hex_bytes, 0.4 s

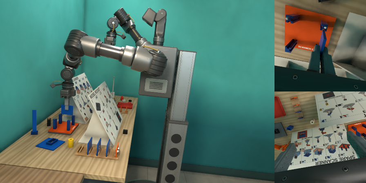R -173 103 1423, 0 100 0, -4 0 -100, 110. L -383 422 1203, 0 100 0, 4 0 100, 4. Base. Camera 546, 2 23 97, 99 -10 0

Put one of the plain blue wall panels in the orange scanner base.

8008008008008008000007FF80484A800800800FFF800800800
